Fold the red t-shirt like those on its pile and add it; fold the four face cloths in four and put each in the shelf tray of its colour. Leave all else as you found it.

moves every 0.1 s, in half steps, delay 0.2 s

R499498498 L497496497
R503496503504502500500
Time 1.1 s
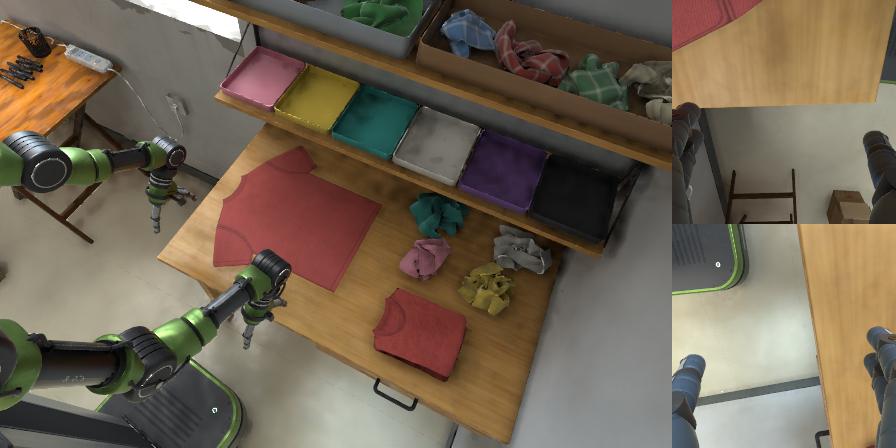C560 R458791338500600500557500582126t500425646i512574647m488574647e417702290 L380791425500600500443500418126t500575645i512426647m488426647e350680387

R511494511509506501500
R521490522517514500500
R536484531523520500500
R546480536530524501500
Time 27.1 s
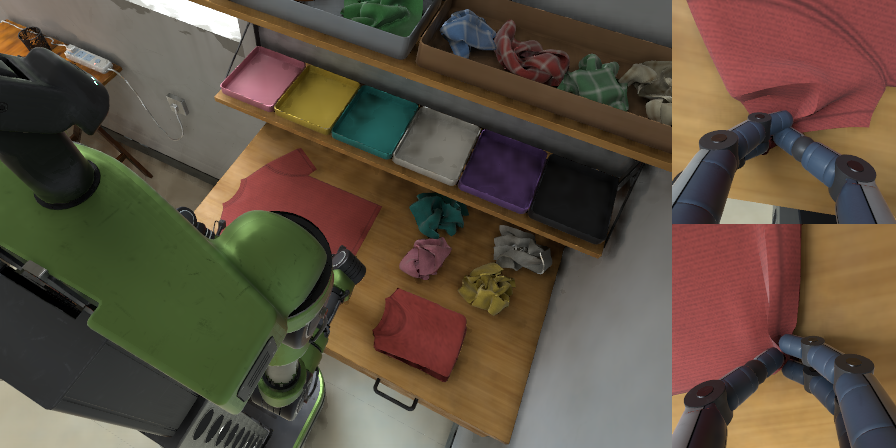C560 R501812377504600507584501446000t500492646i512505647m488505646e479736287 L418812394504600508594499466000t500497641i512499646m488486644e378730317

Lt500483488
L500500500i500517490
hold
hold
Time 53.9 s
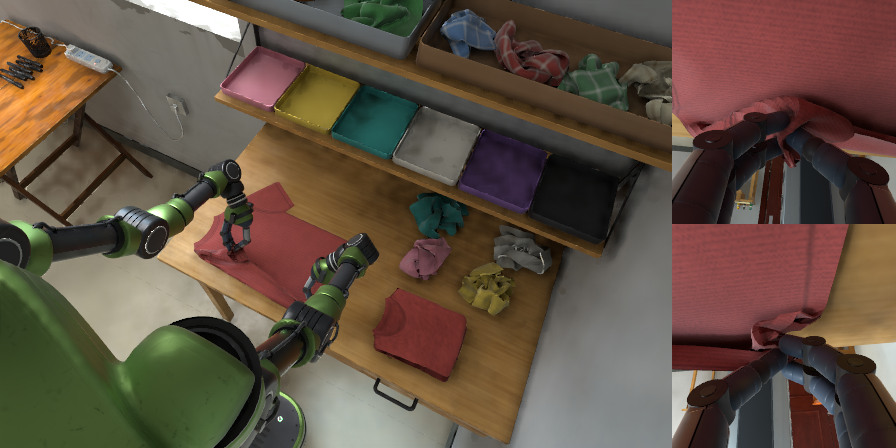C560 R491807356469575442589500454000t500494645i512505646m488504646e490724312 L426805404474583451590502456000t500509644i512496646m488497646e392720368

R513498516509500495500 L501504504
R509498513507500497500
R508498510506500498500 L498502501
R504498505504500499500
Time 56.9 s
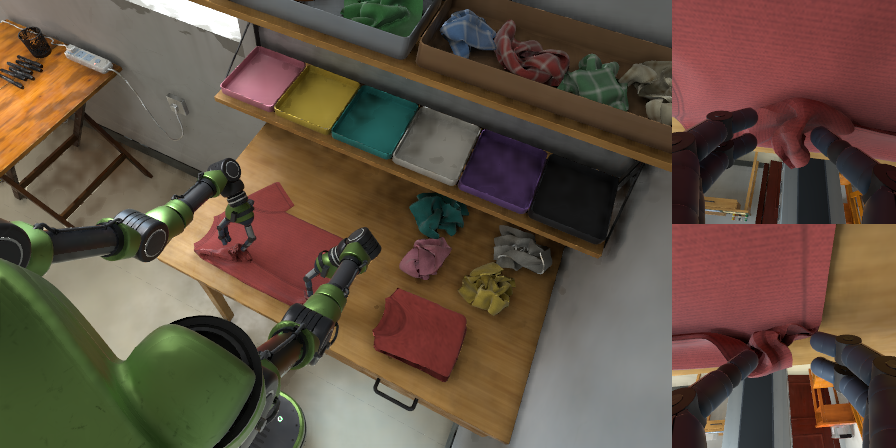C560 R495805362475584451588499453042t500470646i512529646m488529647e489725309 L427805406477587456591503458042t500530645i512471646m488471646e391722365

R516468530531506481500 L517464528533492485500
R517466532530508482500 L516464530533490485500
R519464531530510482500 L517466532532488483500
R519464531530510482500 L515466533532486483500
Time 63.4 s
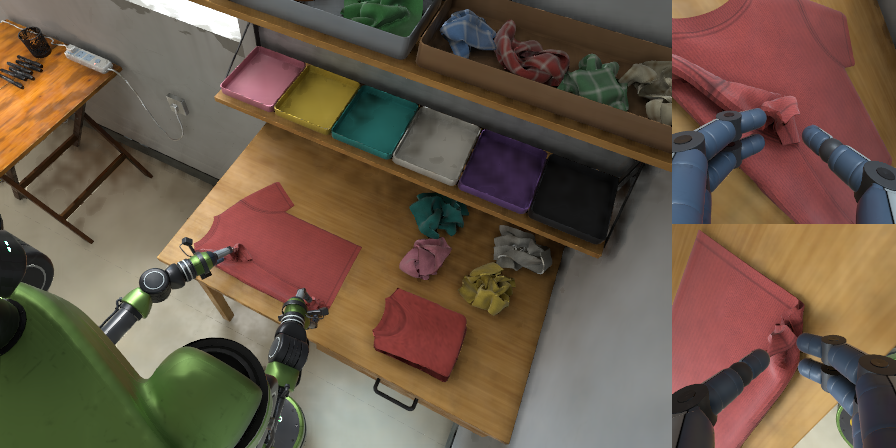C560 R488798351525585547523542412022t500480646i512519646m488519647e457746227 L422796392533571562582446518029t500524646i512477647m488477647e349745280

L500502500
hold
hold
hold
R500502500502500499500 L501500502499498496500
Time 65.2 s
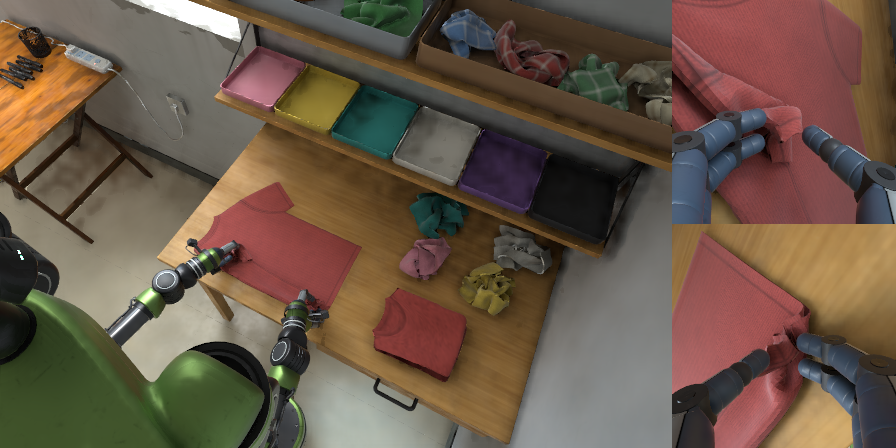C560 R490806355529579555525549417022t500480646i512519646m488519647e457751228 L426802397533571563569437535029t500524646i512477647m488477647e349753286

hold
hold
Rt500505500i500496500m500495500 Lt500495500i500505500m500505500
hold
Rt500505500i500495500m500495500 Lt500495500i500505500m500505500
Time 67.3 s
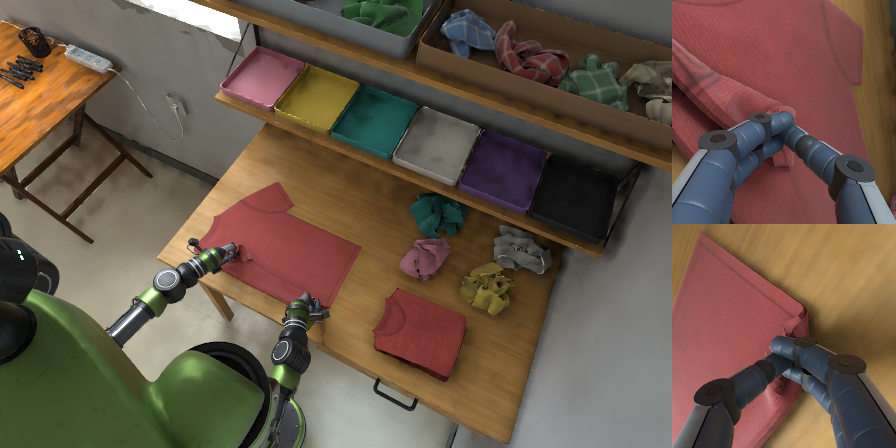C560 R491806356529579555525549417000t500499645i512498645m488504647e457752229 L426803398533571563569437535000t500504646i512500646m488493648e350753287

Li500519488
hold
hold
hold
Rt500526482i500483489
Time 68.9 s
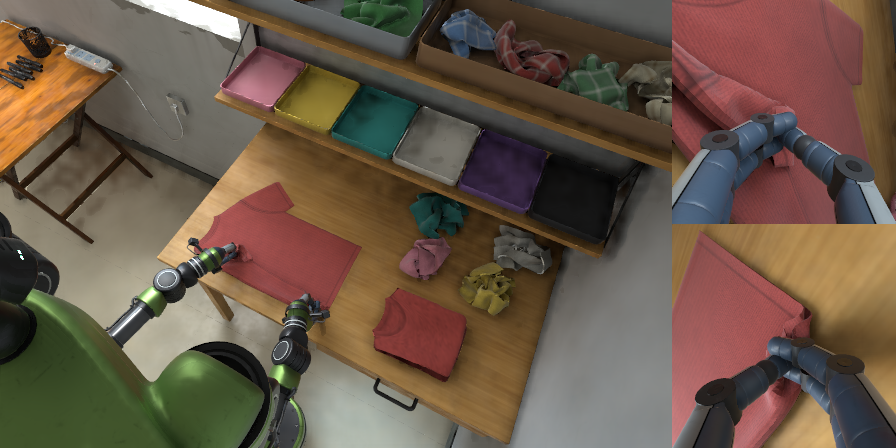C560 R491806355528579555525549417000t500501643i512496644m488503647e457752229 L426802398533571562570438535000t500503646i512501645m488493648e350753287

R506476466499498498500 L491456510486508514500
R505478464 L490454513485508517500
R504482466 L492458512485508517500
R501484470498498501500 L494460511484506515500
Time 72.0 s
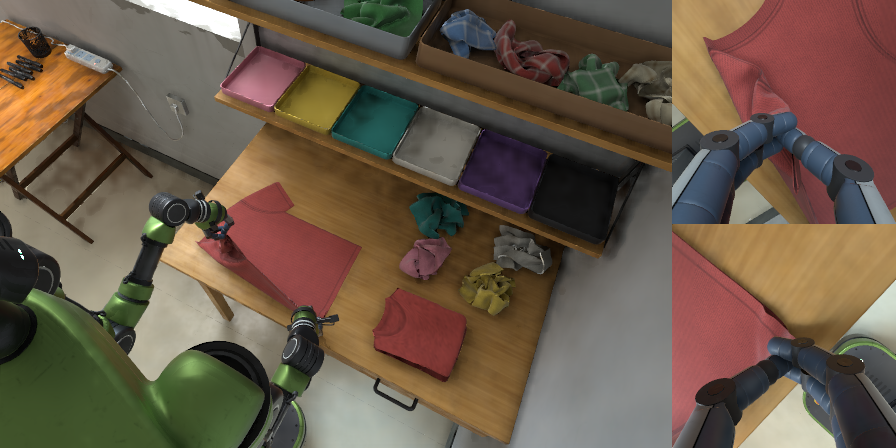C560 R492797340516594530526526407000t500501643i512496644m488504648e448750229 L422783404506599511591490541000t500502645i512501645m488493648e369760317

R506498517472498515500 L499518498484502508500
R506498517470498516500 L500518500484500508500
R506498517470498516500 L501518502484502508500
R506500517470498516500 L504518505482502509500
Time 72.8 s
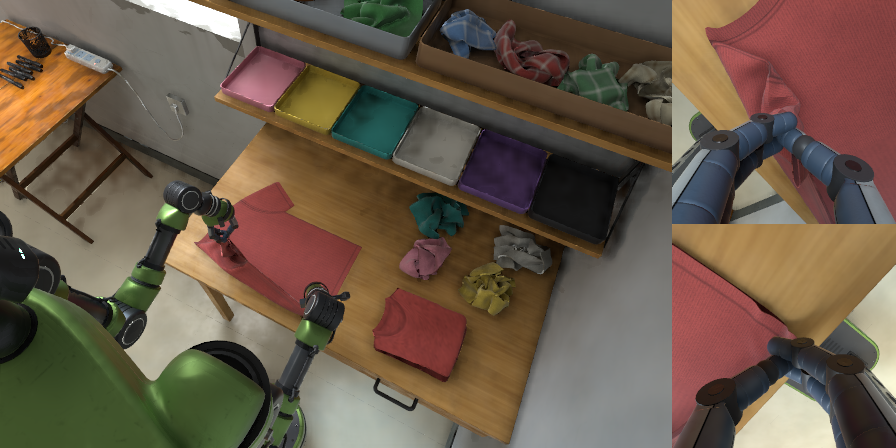C560 R494797346498600497526497403000t500502643i512496644m488504648e461759254 L423790405496600492591507540000t500502645i512501645m488493648e374760327

R507510519472498515500 L513522523482502509500
R507510519472498515500 L514522525482502509500
R509512518472498515500 L512524525482502509500
R509512518472498515500 L511524524480502510500
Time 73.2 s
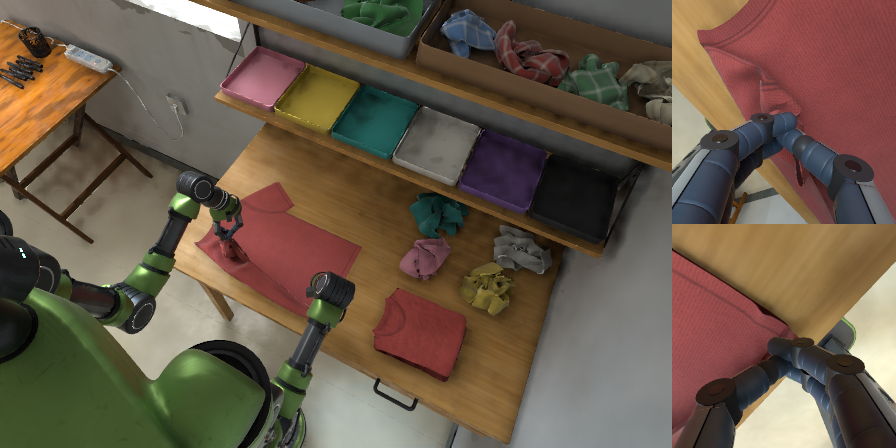C560 R495799349489597480528484405000t500502643i512496644m488504648e467760267 L425794408490598481591517537000t500502645i512501645m488493648e378758336

R509514518472498515500 L511524524480502510500m500528484
R507514519472498515500 L511522522480502510500
R507516519472498515500 L511526524480502510500
R508518521472498515500 L511528524478502511500
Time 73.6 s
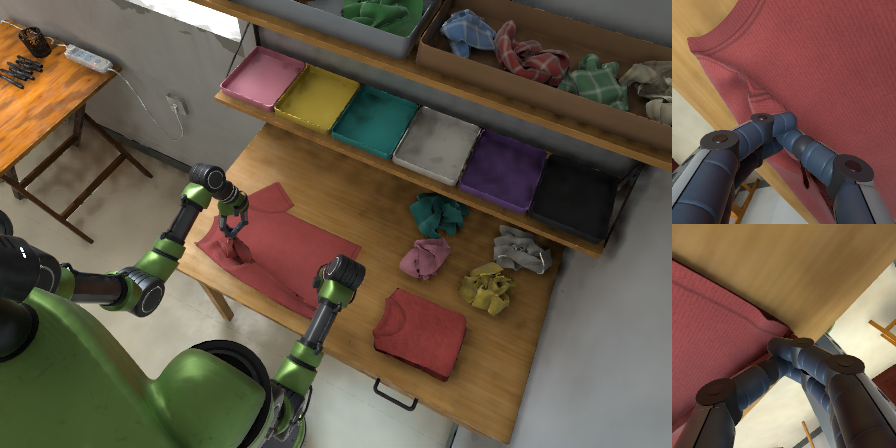C560 R497801352481591463531470410000t500502643i512496644m488504648e473759279 L427798412484594469590526534000t500502645i512501645m488493648e382755345

R508520521472498517500 L512532525478504511500
R508522521472496517500 L512532525478504511500
R510524520472496517500 L512532525478504511500
R509524518474498516500 L511530524478502511500
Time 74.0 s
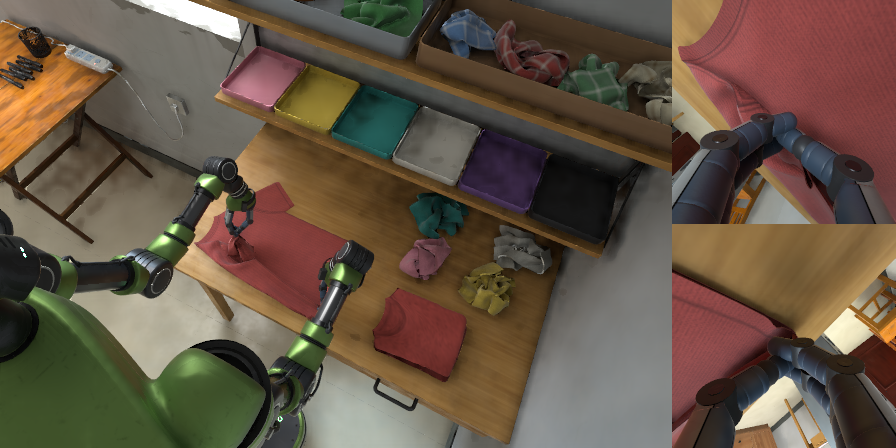C560 R498805355473581448536458416000t500502643i512496644m488504648e479757290 L429803417478588458589536528000t500502645i512501645m488493648e387751356

R508522514479498512500 L510524520482502509500
R504516509485498510500 L505518513485502506500
R501508504491498505500 L502510506
R500502500
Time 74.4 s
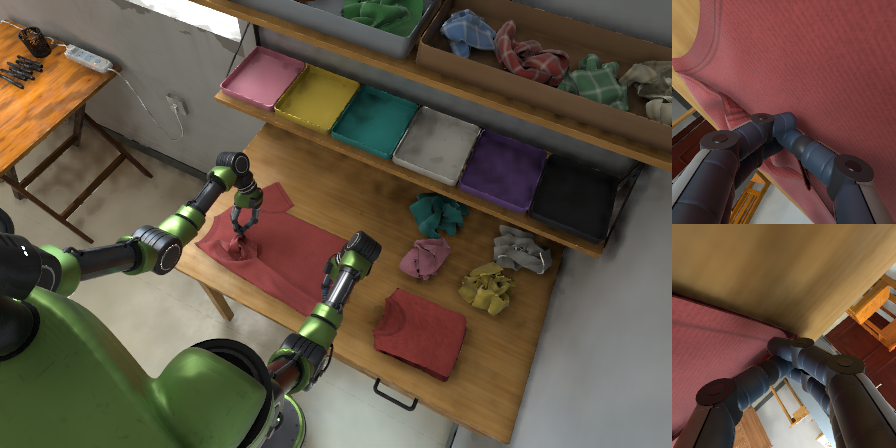C560 R499809358467570436541450424000t500502643i512496644m488504648e485752302 L430808421472580447587545522000t500502645i512501645m488493648e393743368

hold
hold
hold
R499498498502502499500 L496488491506500498500
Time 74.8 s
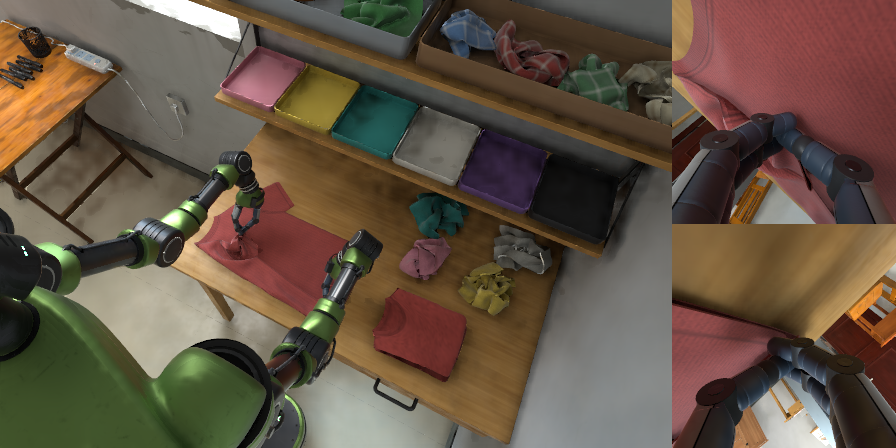C560 R500809358466567434543448426000t500502643i512496644m488504648e487750306 L431809421471579445587546520000t500502645i512501645m488493648e395739371

R499496496504502499500 L491476482509498496500
R495492493507502495500 L483460466516498492500
R494488490510500494500 L473450453522498489500
R493484488512500493500 L469446441525500488500
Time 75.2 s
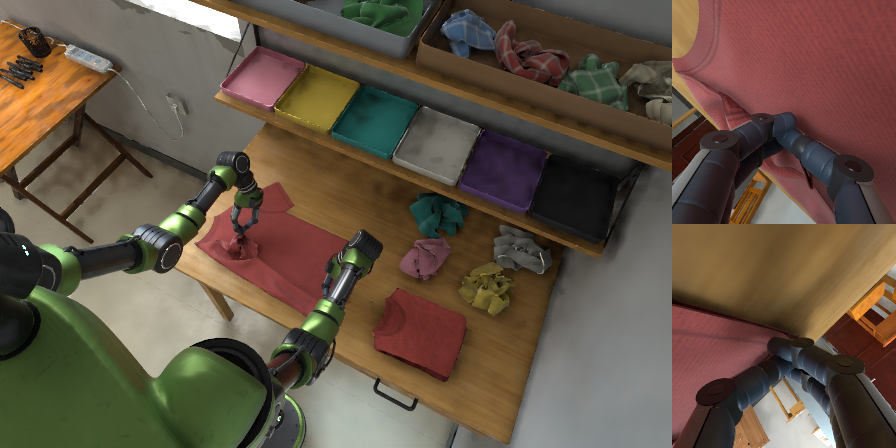C560 R500809358466568435542449425000t500502643i512496644m488504648e487750305 L430807420472581448587544522000t500502645i512501645m488493648e393742368

R492484486514500492500 L465448438525500488500
R493484488514500492500 L467454436525500486500
R492486486514502492500 L466462434525500486500
R492484486516502492500 L465468432525502486500
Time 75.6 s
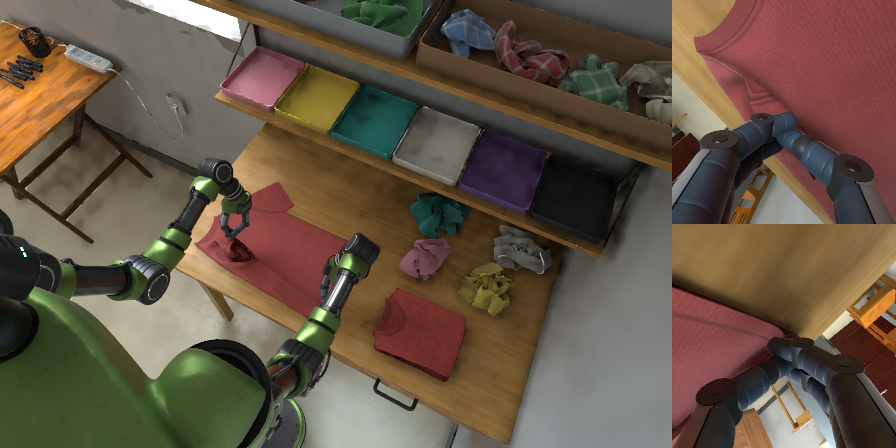C560 R499807357469574440539453421000t500502643i512496644m488504648e484753300 L425799411479590461590533528000t500502645i512501645m488493648e386752352

R492482484518502491500 L463472431527504485500
R492480484520500490500 L461476427525504486500
R491480482519500488500 L460478425525504486500
R490482480519500488500 L460482425525504486500
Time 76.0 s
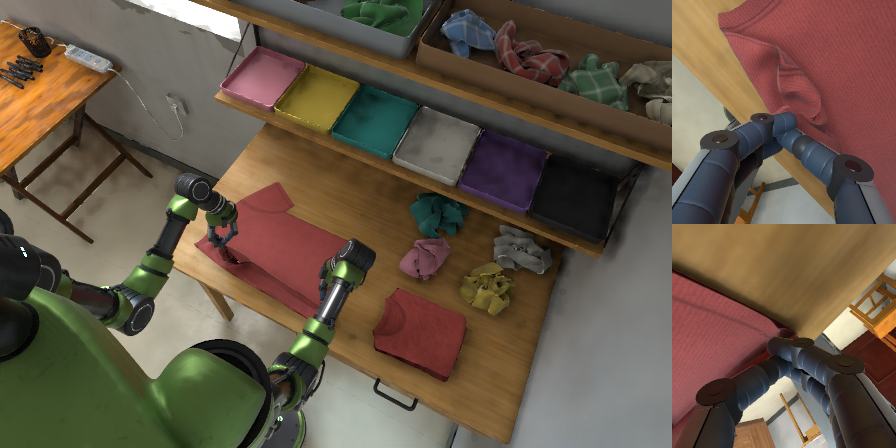C560 R497805355472581448536459416000t500502643i512496644m488504648e481756293 L420793400487596476593521531000t500502645i512501645m488493648e377759334

R490482480519502488500 L461484427525506486500
R490484480519502488500 L461490427525506486500
R490484480521502488500 L461496427525506488500
R489488478523500487500 L461504427524508489500
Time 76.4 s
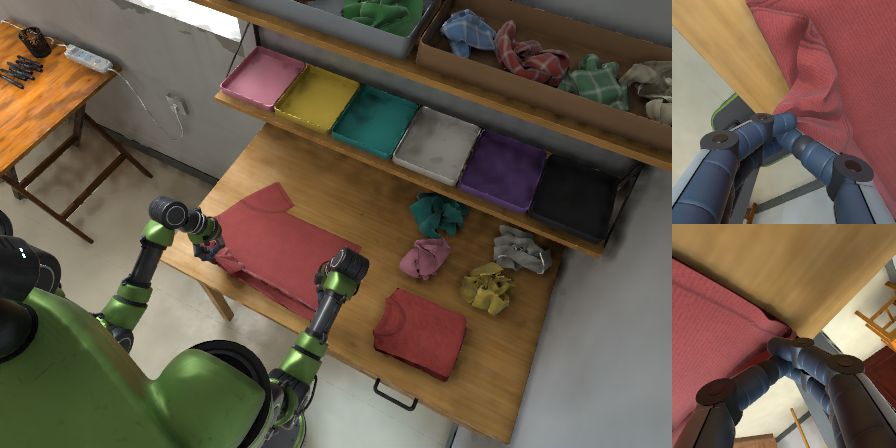C560 R496802352478588458534467412000t500502643i512496644m488504648e476758284 L413791388495599491595508531000t500502645i512501645m488493648e368760315

R489488476525500488500 L462512429522508489500
R487490477525500488500 L463522431522510489500
R487492477525500486500 L466530434522510489500
R490494480521500488500 L472530444518508491500
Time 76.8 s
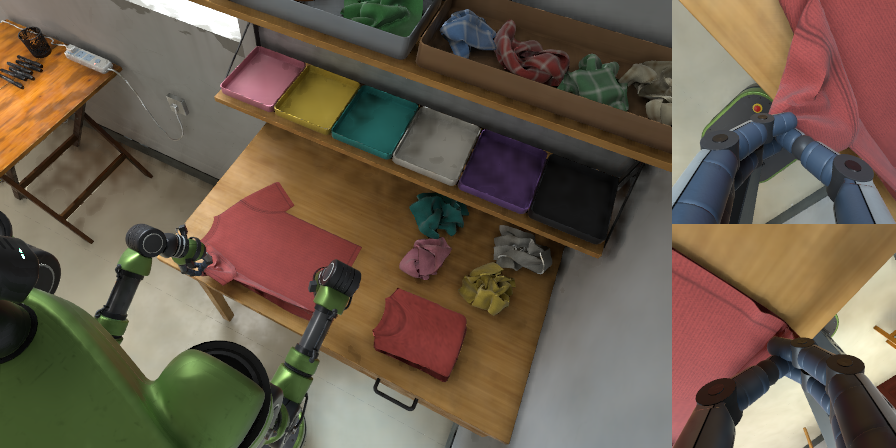C560 R495800349485594471531477408000t500502643i512496644m488504648e471760275 L407791376501600505596497527000t500501645i512502645m488493648e360757293

R492496484518500491500 L479526457514506492500
R496498489 L488516475
R498498494506500498500 L493510488504502499500
hold
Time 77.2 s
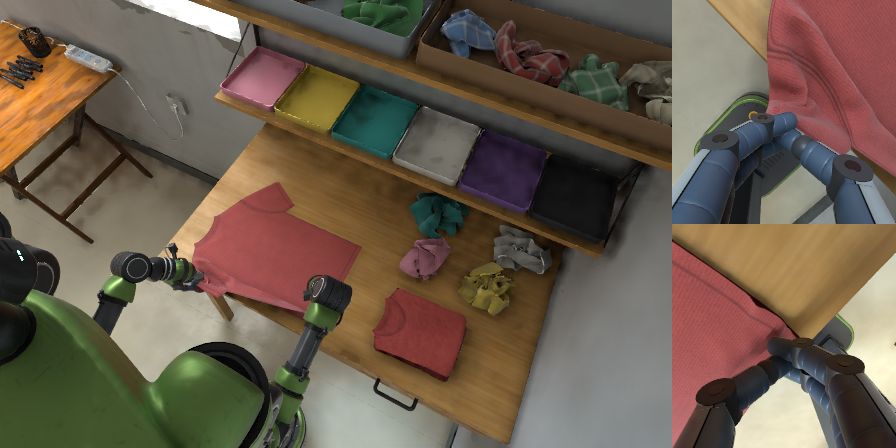C560 R493799346491598483530487406000t500502643i512496644m488503648e466760264 L403796367507599515597490522000t500501645i512502645m488493648e356749275

hold
hold
hold
hold
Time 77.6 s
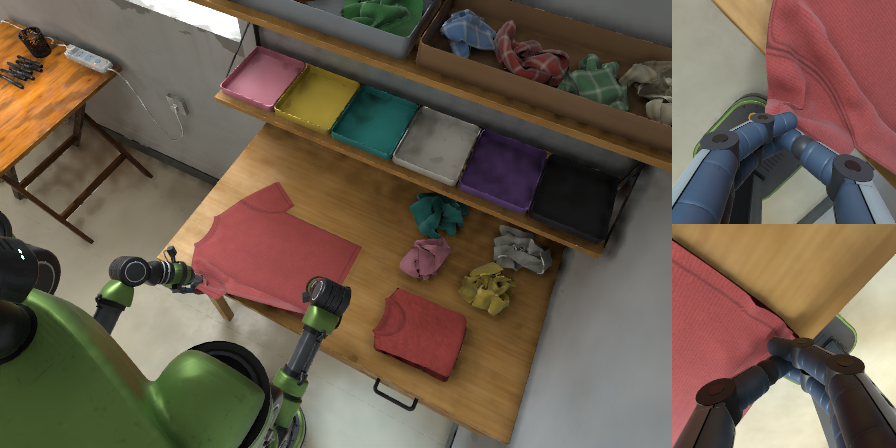C560 R493799346491598484530488405000t500502643i512496644m488503648e465760263 L402797367507599516597489521000t500501645i512502645m488493648e356747272

R500500500498500501500 L503492507498498501500
R501500502494500502500 L506484517494498502500
R502500506491500504500 L512474532489496504500
R504498509487500505500 L514468542486494508500
R505500509486498508500 L519468550482492509500
R506500510486498508500 L521472554482492509500
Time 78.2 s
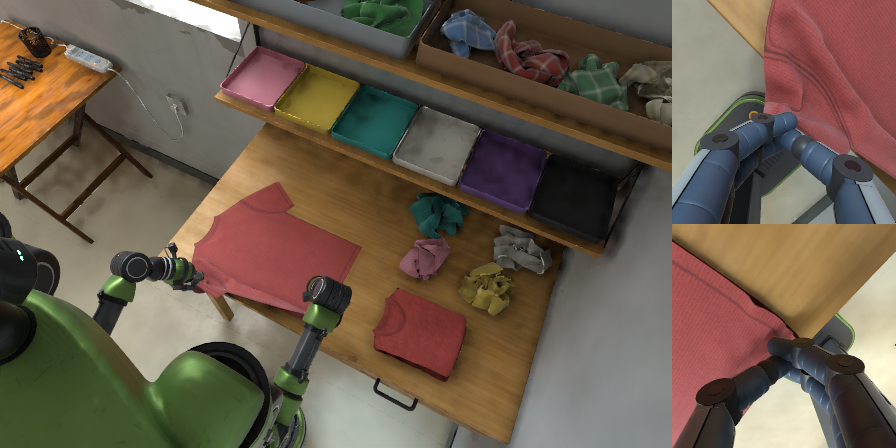C560 R493799346490598482530486406000t500502643i512496644m488503648e466760264 L403795369506599513597491523000t500501645i512502645m488493648e356750276

R506500510486500508500 L522478556480492510500
R506498510486500508500 L524484557480492510500
R506500510484500508500 L525492559478492511500
R507502512482498509500 L527498558477494513500
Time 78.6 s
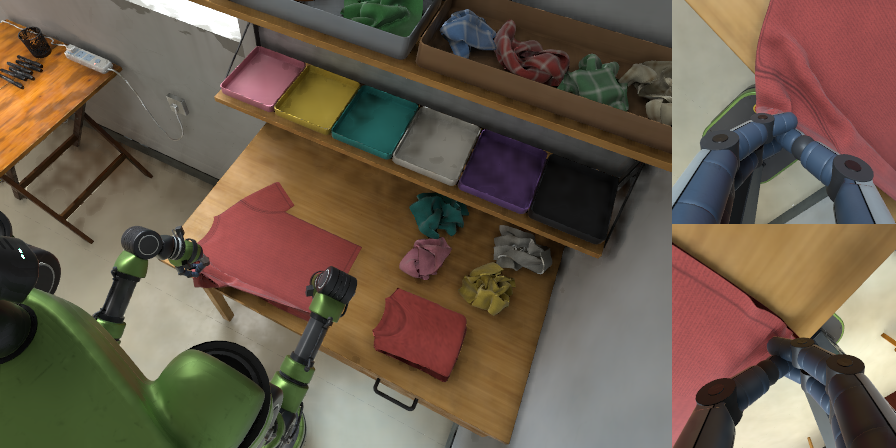C560 R494799348487596474531479407000t500502643i512496644m488503648e469760271 L406790378501600503596499528000t500501645i512502645m488493648e361757293

R507504512483498511500 L527502558477494513500
R508508514483498511500 L526504556477496513500
R508510514485500510500 L528508556477496513500
R508512514484500508500 L528510556477496513500
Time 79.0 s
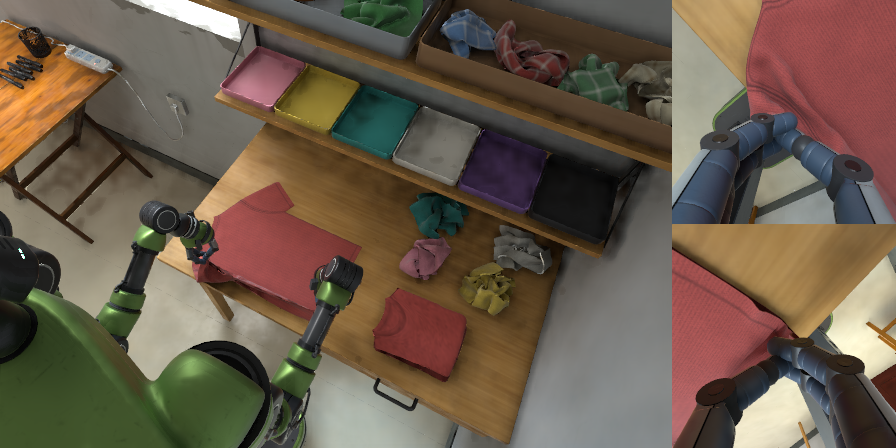C560 R495799350482592464533471410000t500502643i512496644m488504648e473760278 L411790388494599489595510531000t500501645i512502645m488493648e367760312

R506512515484500508500 L528514556475496514500
R506514515482498509500 L528516556475496514500
R506514517482498509500 L527522554477498513500
R508516516484500508500 L525528548480498510500
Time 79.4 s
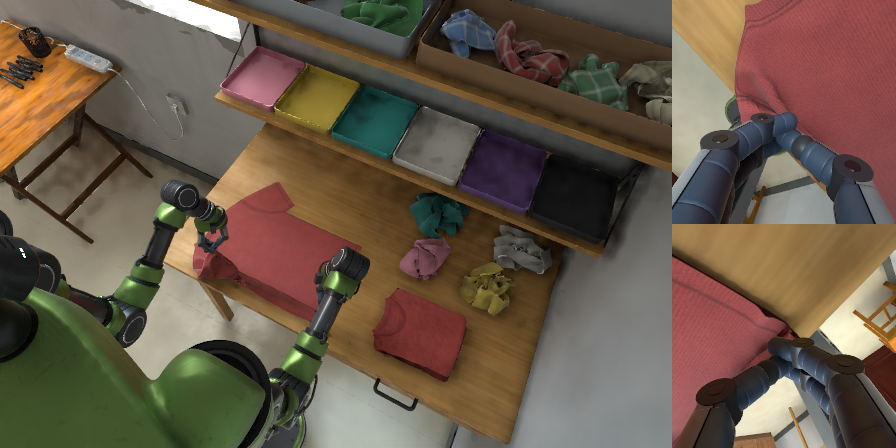C560 R496801352477586455535465413000t500502643i512496644m488504648e477758285 L415792397486596475593521531000t500501645i512502645m488493648e374760329

R508516514486500508500 L524534546482500509500
R507516512486500508500 L521538543482500509500
R505514513486500508500 L523540543480500510500
R506516515484500508500 L523542543480500510500
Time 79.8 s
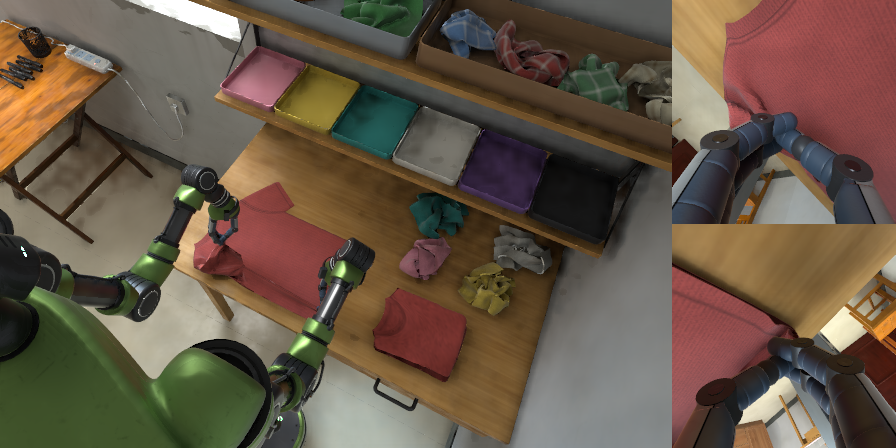C560 R498804355472580447538458417000t500502643i512496644m488504648e481756293 L420796406480590462590532529000t500501645i512502645m488493648e381756344

R506518517484500508500 L523542543482500509500
R508518516486500508500 L523540543484500508500
R505516513488500507500t500524483 L520532535488500507500
R504512509490500506500 L515524527491500505500
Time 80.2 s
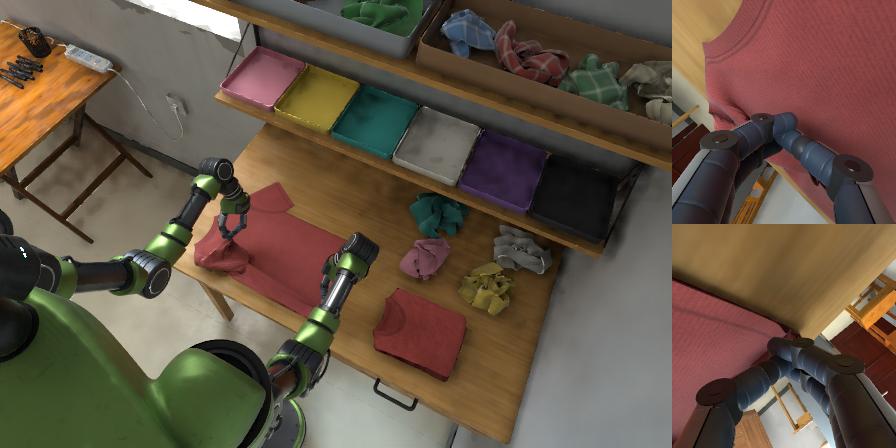C560 R499807357469573439540452422000t500502643i512496644m488504648e484753300 L423804413475584451588541524000t500501645i512502645m488493648e387750357

L508512514495500504500
hold
L500500500
hold
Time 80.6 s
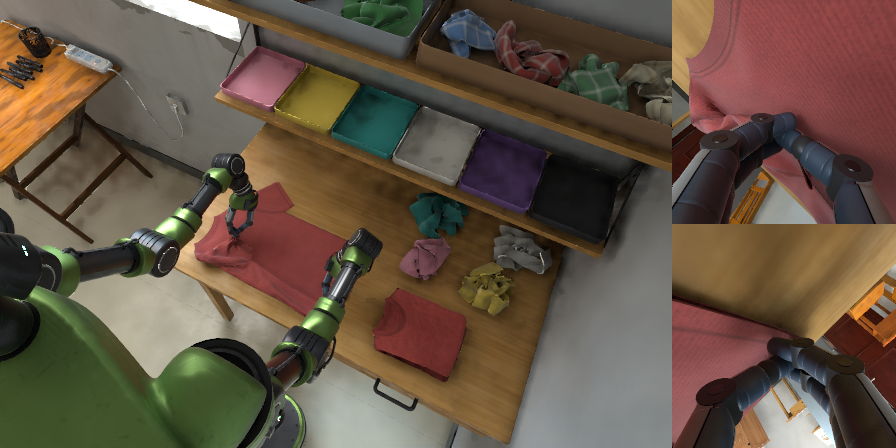C560 R500809360466567434542448425000t500502643i512496643m488504648e487749306 L426809419471579446586546521000t500501645i512502645m488493648e392743367

hold
R500500500
R501500502 L503498501
R503498503 L508498503
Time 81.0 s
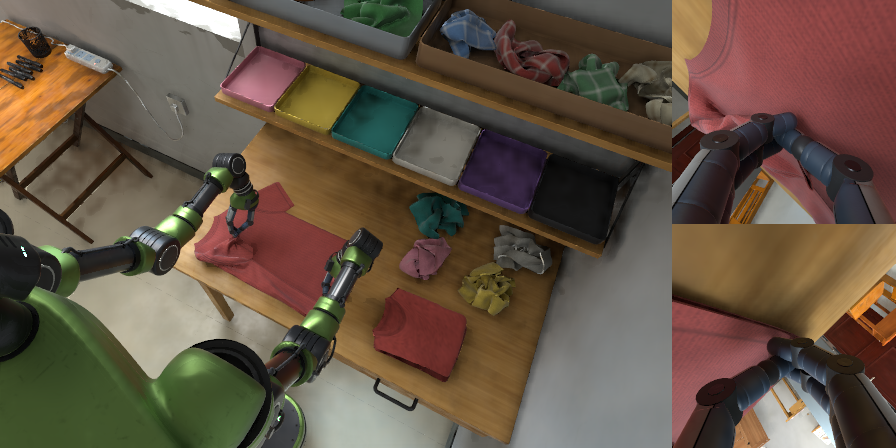C560 R499809360466567434542448425000t500502643i512496643m488504648e487749306 L426809419471579446586546521000t500501645i512502645m488493648e392743367

R506498504 L514498508
R507498506 L519498510
R507500508 L521498511
R507500508 L521498511
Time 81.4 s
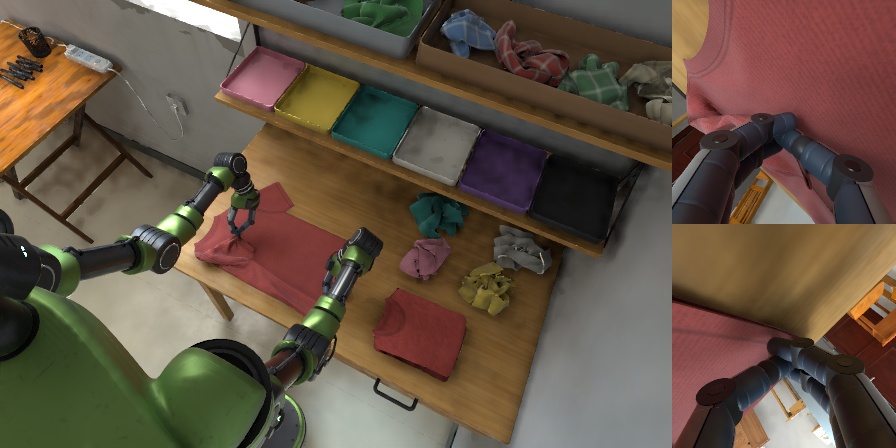C560 R500809360466567434542448425000t500502643i512496643m488504648e488749307 L428809420471579446586546521000t500501645i512502645m488493648e393742368

R507498508 L519498510
R506498504 L514498508
R503498503
L503498501
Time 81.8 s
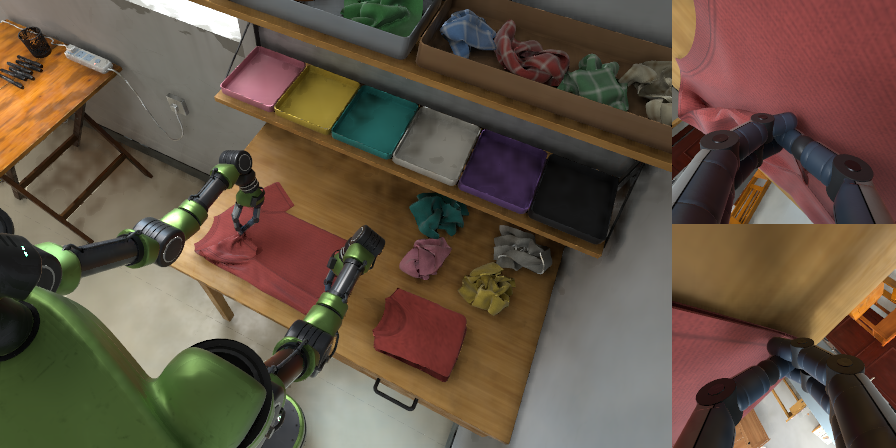C560 R501809362466567434542448425000t500502643i512496643m488504648e489748309 L431809422471579446586546521000t500501645i512502645m488493648e395739372

hold
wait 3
R499498496
hold
hold
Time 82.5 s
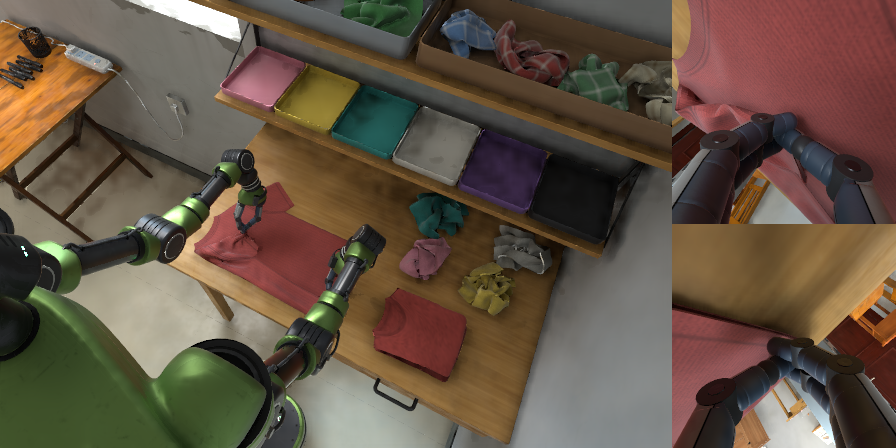C560 R502809363466567434542448425000t500502643i512496643m488504648e490747310 L432809423471579446586546521000t500501645i512502645m488493648e396738373

hold
Ri500484490 Lt500472480m500527484
Rt500514490i500492494m500482489 Lt500482487i500510493m500519489
Rt500495499i500509501m500500496 Lt500502497i500493500m500502496
Rt500481503i500521503m500513499 Lt500516501i500482502m500490499
Rt500478503m500515499 Lt500518502i500483503m500488500
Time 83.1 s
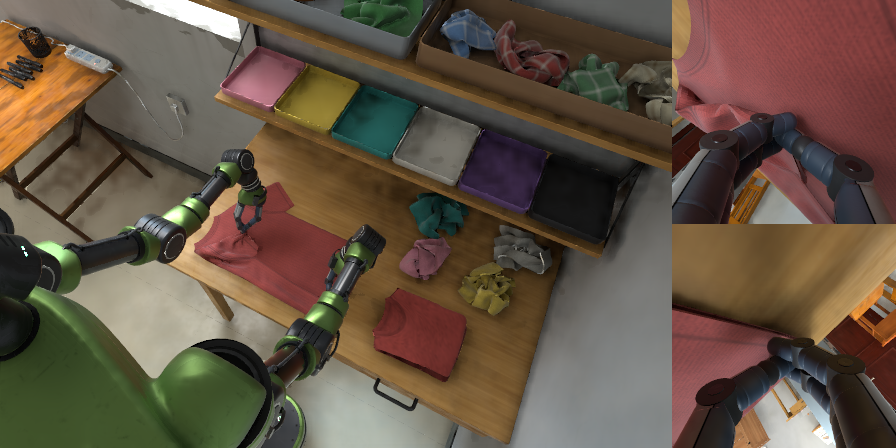C560 R502809362466567434542448425000t500502642i512497643m488504648e489747310 L432809423471579446586546521000t500502644i512501644m488493647e396738373

Rt500481504i500519504 Lt500518502i500486502m500488500
Rt500490502m500506500 Lt500507501m500494500
Rt500498501 Lt500501500m500499500
hold
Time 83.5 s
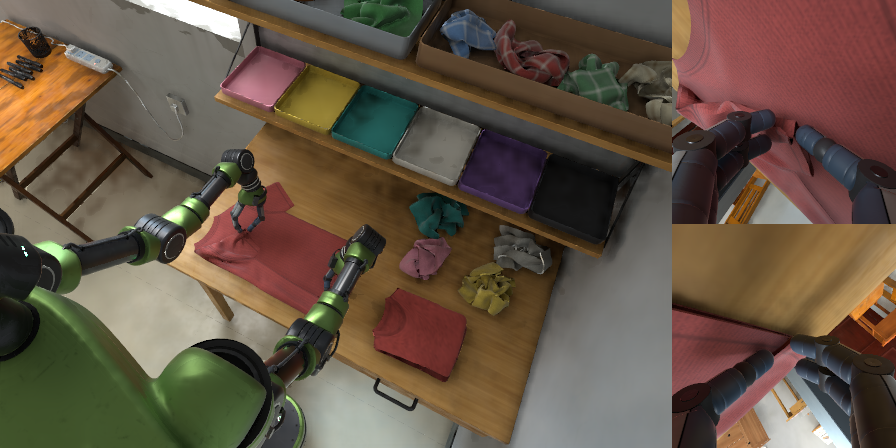C560 R502809362466567434542448425018t500482645i512515646m488517646e489747310 L432809423471579446586546521020t500520645i512484647m488482646e396738373

hold
Lt500499500
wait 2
R502488506505500496500t500494499i500506500m500506500 L503486503507498495500t500506500i500493500m500494500
R506476515510502492500t500494499 L507474512512496493500
R513464529518504486500t500495500 L512464525522494491500
R518462540523506482500 L515462533528492489500
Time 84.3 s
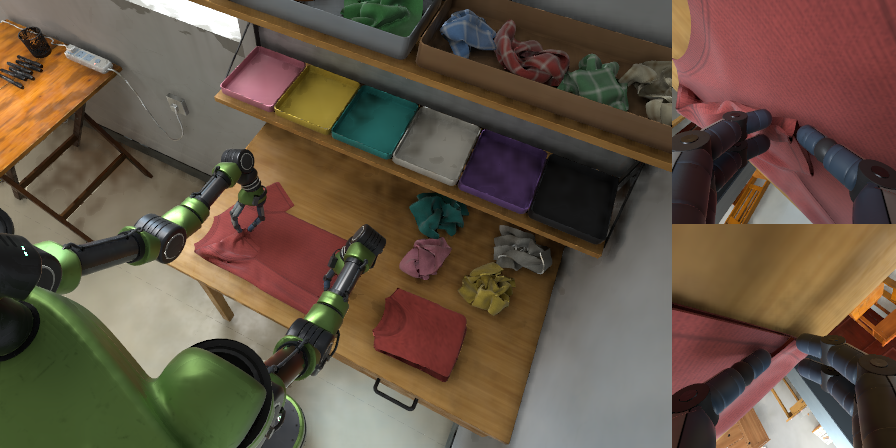C560 R502809363466568435542449425022t500480646i512519646m488519646e489747310 L432808423472579446586546521022t500520646i512481646m488481647e396738373

R521466543528510478500i500501500 L516466537534488489500
R518472540529514476500 L515474533536486488500
R517476538531516475500 L515480533536484488500
R517478538531516475500 L515482533535484486500
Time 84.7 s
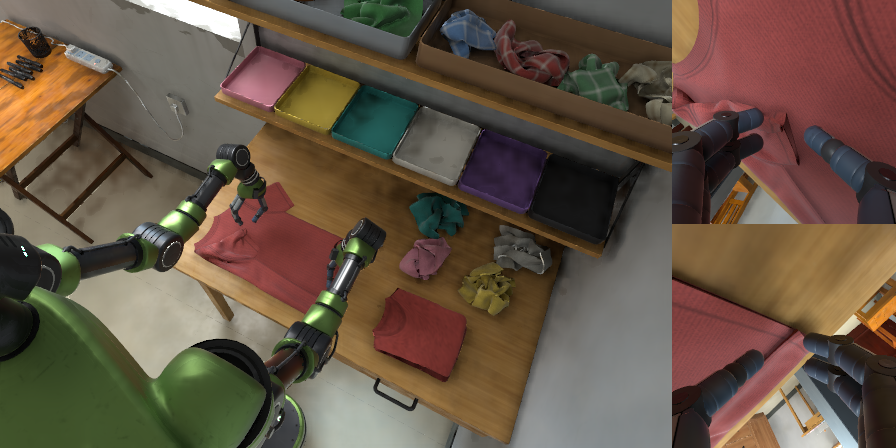C560 R505804369471578445535455418032t500475645i512524646m488524646e488748308 L435803428479588458588536532032t500525646i512475646m488476647e394742368

R518482540531514475500 L514486535535484486500
R518486542529516476500 L515490539536482488500
R519492549529518476500 L518496547532482490500
R522498556530520478500 L521500554528480489500
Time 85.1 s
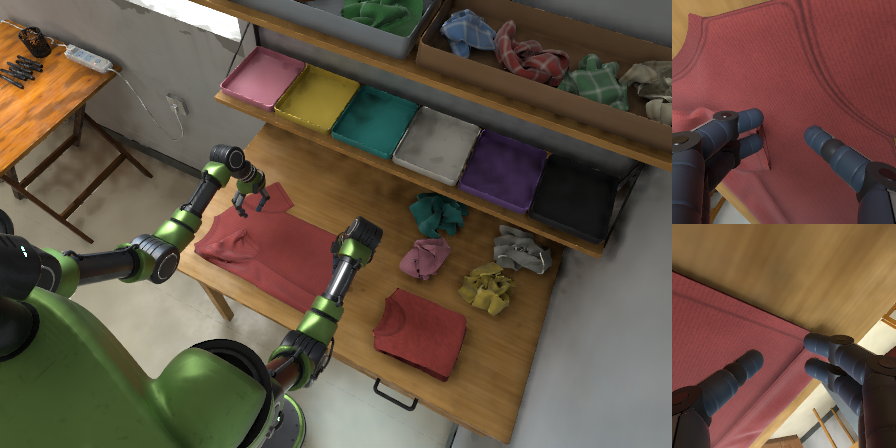C560 R508800376479590462521466408032t500475646i512524646m488524646e486751304 L438800435489596476586522546033t500525646i512475646m488476647e391746362

R522504562530522478500 L525504563524480491500
R521508565528524478500 L527508569522478489500
R520512563529522480500 L529512568520478490500
R520514559525520482500 L528514566517480494500
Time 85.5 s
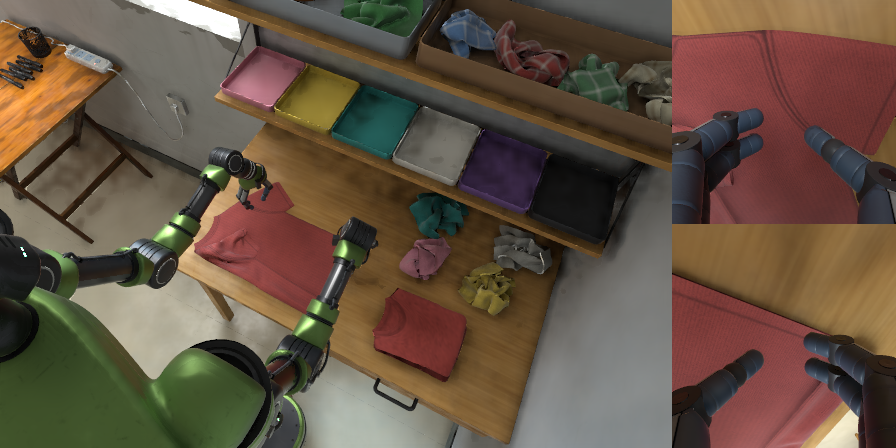C560 R512800386488597480506481402032t500475646i512524646m488524646e484752302 L442800444497600492581508558033t500525646i512475646m488476647e391747361

R522522556520518486500 L528520566511484496500
R522528556513514491500 L527526565504488500500
R519530549509510495500 L523528553498490501500
R514526535506506498500 L518524540496492501500
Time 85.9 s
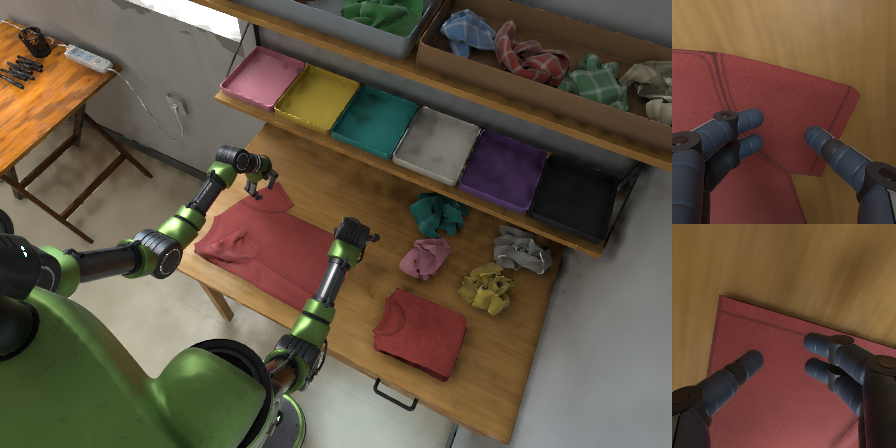C560 R516803397497600495493495400032t500475646i512524646m488524646e483752302 L447803457501600501574499568033t500525646i512475646m488476647e394743367

R506516517504504499500 L511516522
R502506506
hold
hold
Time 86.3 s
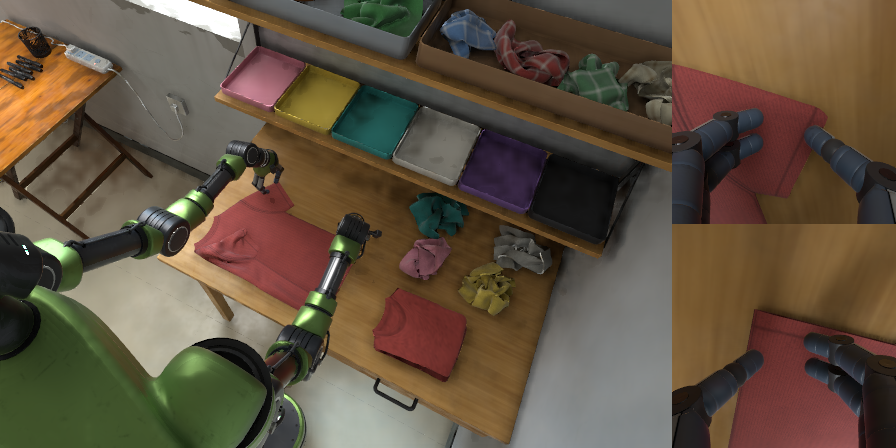C560 R519808405499600499488499401032t500475646i512524646m488524646e484750307 L450808465500600499570500571033t500525646i512475646m488476647e399734377

hold
hold
hold
R502500499 L500500500
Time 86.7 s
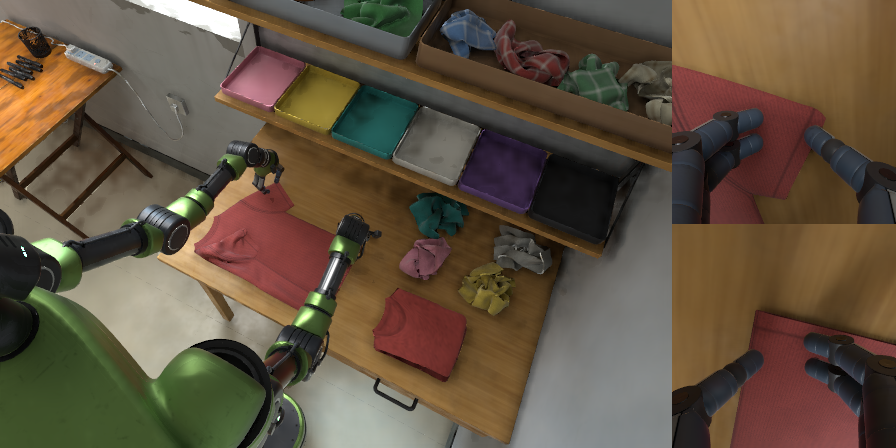C560 R519808405500600500487500401032t500475646i512524646m488524646e484750307 L450808465500600500570500571033t500525646i512475646m488476647e399733377

R503502501 L500502500
R504506500500502500500 L501506502501500502500
R503508503 L500508500
R503508501 L502508499
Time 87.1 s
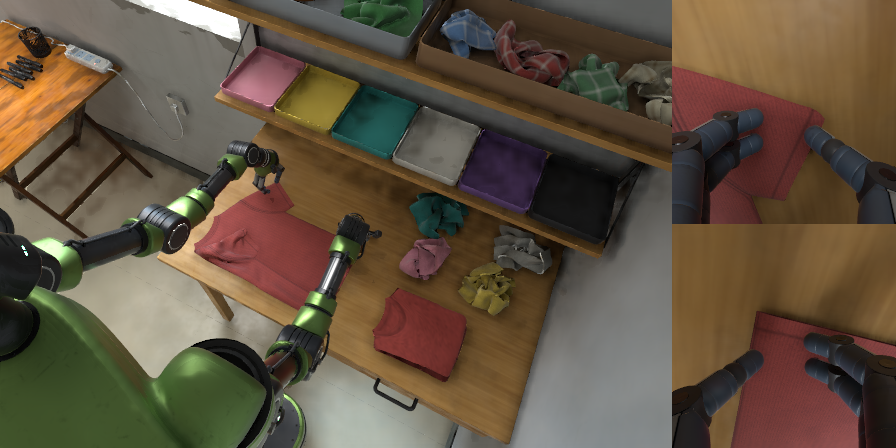C560 R519808405500600500487500401032t500475646i512524646m488524646e484750307 L450808465500600500570500571033t500525646i512475646m488476647e400733377

R503506501 L499508498
R499506498 L499508498
R499508498 L499508498
R499510498 L499508498
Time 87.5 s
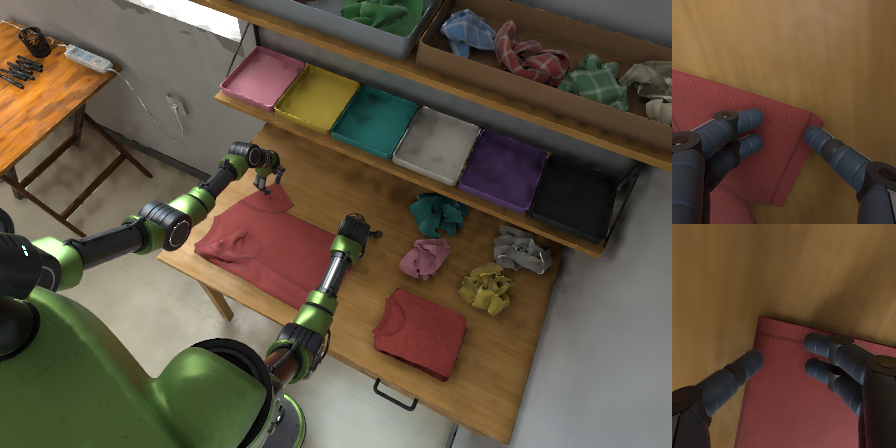C560 R520810405499600500487499401032t500475646i512524646m488524646e484749308 L451810466500600500570500571033t500525646i512475646m488476647e400731378

R499510498 L499506498
R499508498502500499500 L499508496
R499498498500500500500 L499498496
R499496498500500500500 Lt500501500
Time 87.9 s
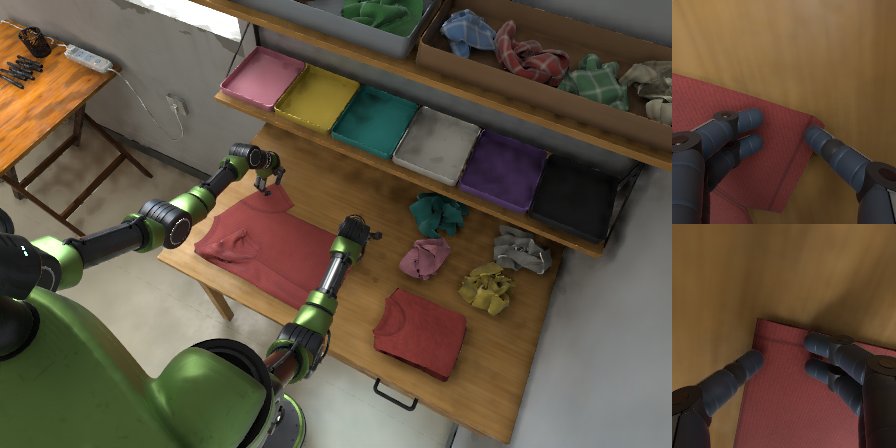C560 R520811405499600500487499401032t500475646i512524646m488524646e485749308 L451812466500600500570500571032t500525645i512475646m488476647e401730379

L499498498
L499498498
hold
hold
